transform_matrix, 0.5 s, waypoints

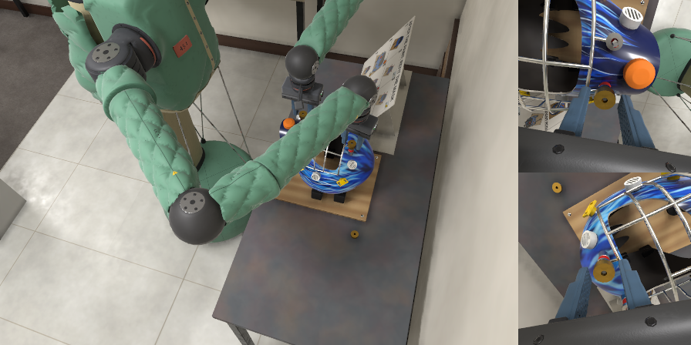R 719 -92 1012, 0 0 -100, -99 13 0, 34. L 546 -40 1011, 0 0 -100, -100 -6 0, 34. Base. Camera 880 -822 2044, -30 44 -85, 90 43 -10
right matrix: -0.129 -0.992 0.000 0.719 -0.992 0.129 0.002 -0.092 -0.002 0.000 -1.000 1.012; gripper: 0.034
left matrix: 0.055 -0.998 0.001 0.546 -0.998 -0.055 0.005 -0.040 -0.005 -0.001 -1.000 1.011; gripper: 0.034
base: 0.000 0.000 0.000

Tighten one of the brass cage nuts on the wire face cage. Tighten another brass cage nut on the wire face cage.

right matrix: 0.786 -0.618 -0.001 0.719 -0.618 -0.786 0.000 -0.092 -0.001 0.001 -1.000 1.012
left matrix: 0.886 -0.463 0.000 0.546 -0.463 -0.886 -0.002 -0.040 0.001 0.002 -1.000 1.011
